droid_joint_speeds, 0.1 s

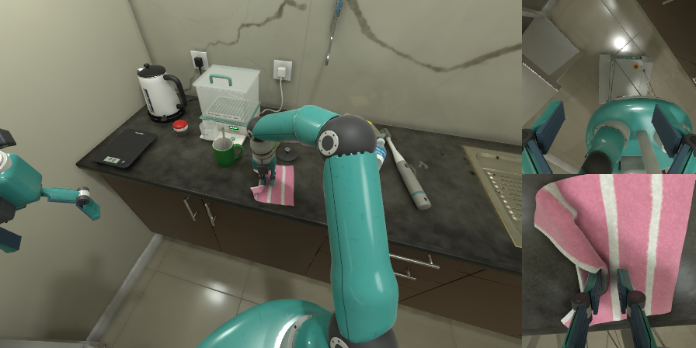R joints 4 38 86 -30 62 50, 531 -295 881, -8 -11 -99, -61 -78 13, 19. L joints -24 12 80 -18 96 23, 418 169 1167, 0 0 -100, 0 -100 0, 96. Torso joints 502. Camera 129 -38 1475, 57 -32 -76, -49 -87 0

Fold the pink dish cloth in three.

[0.06, -0.08, 0.10, -0.02, -0.04, -0.04, 0.80, 0.01, 0.00, 0.00, 0.00, 0.00, -0.01, 0.00, 0.000]
